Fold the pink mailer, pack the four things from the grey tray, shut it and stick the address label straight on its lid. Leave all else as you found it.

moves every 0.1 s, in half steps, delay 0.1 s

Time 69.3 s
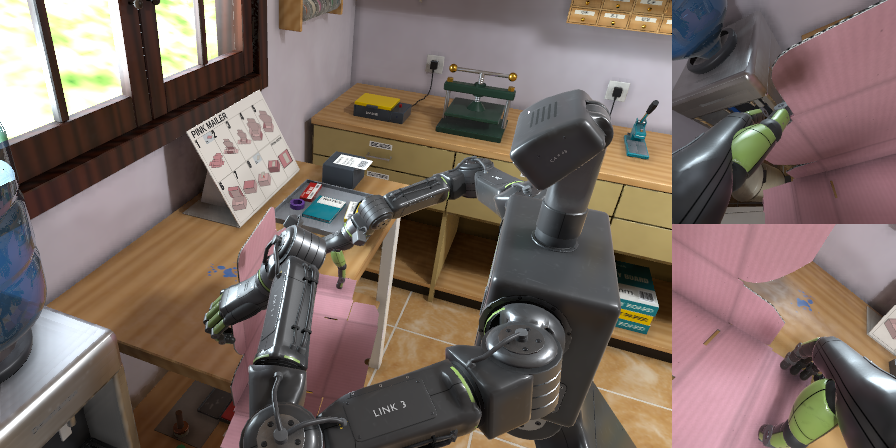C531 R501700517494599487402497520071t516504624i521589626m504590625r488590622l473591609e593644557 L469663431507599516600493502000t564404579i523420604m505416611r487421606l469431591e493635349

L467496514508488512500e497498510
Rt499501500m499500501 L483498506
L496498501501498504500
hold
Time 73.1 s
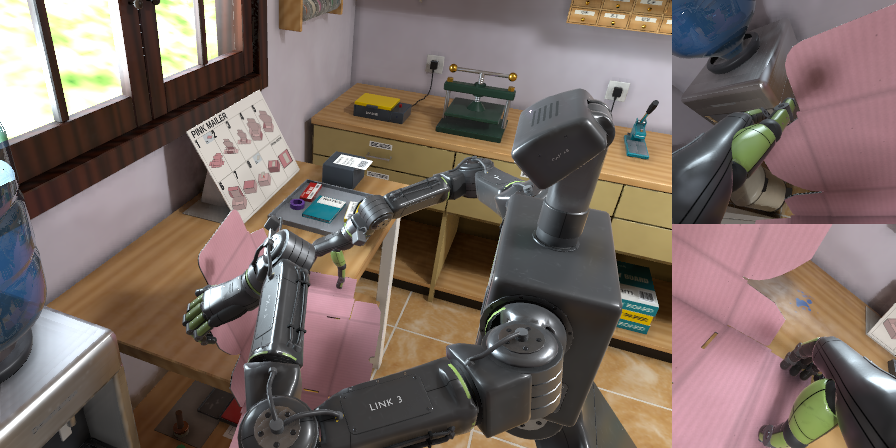C531 R500700517494599488402497520070t515504624i521589626m504589625r488590622l473591609e593644557 L461665433496598520599501516000t565405580i523420604m505416611r487422606l469431591e492636353

Rt499503500 L557490486497510492500
L557494486495512491500e503490486
Rm501503501 L557498486494514489500e503478486
R504520499 L556500484492516488500e504470482
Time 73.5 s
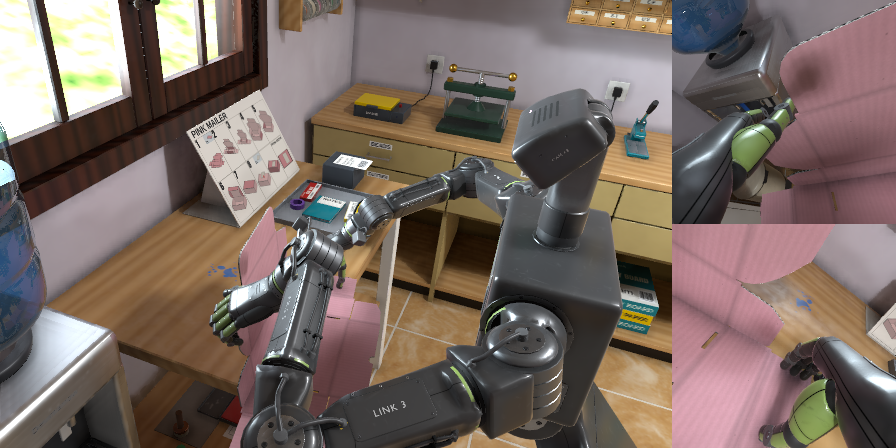C531 R501700517494599488402497520070t515504624i521589626m504589625r488590622l473591609e593644557 L474663430501598518600498509000t565405580i523419605m505416611r487422606l469431591e493635350

L553502483490518484500
L552504486490518484500e503484490
L553510487490518484500e502478489
L550514486491518486500i500501499
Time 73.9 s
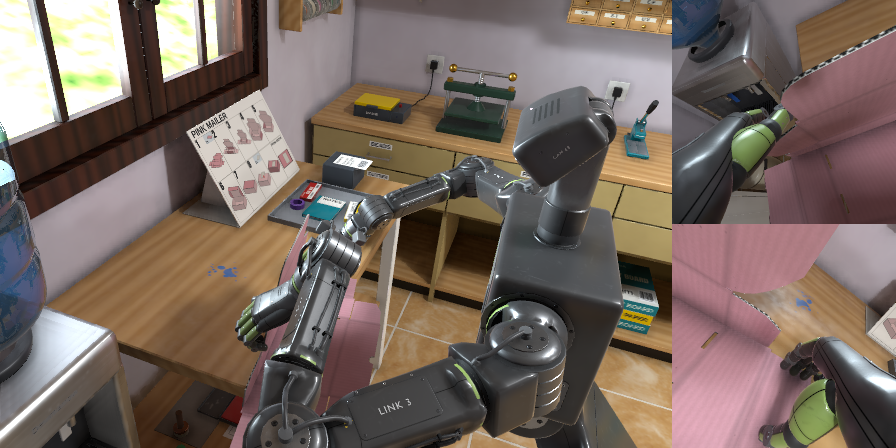C531 R500700517494599488402497520070t515504624i521589626m504589625r488590622l473591609e593644557 L487663427512599511599488497000t565405580i523419605m505416611r487422606l469431591e494631347

L548518487493518486500
L550524484495516485500
Rt499503501 L546528486495512487500
Rm500504502 L536526489497510491500i501500500
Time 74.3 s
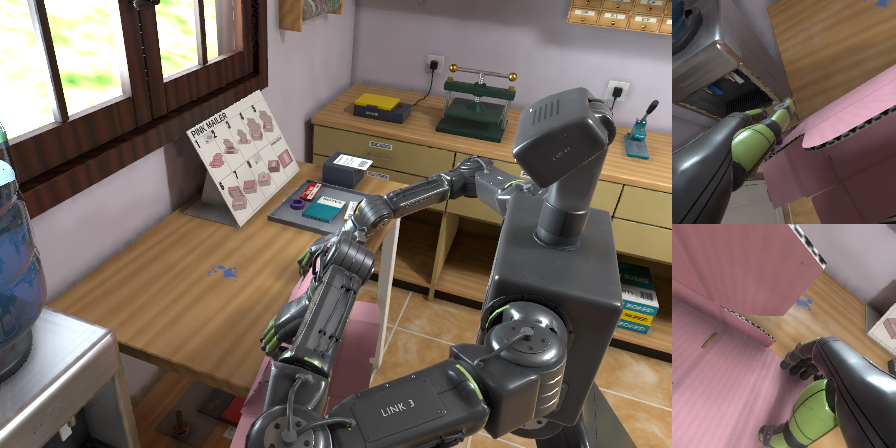C531 R501700517494599488402497520070t515504624i521589626m504589625r488590622l473591609e593644557 L498667423523597503596478485000t565405580i523420605m505416611r487422606l469431591e495630344

Rt499504501 L526520495500508494500
L514512497501504496500i500500501e504500494
hold
Rt499503500 Li499500500
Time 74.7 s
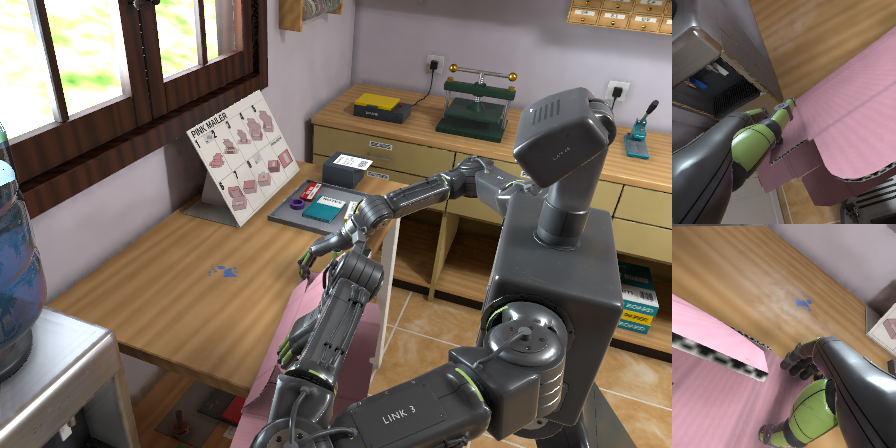C531 R501699517494599488402497520070t515504625i521589626m504589626r488590622l473591609e593644557 L505672421528596501594473480000t565405580i524420605m505415611r487422606l469431591e496632342

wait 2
Rm501504501
hold
L497500503
Rm500504501
Rm500504501
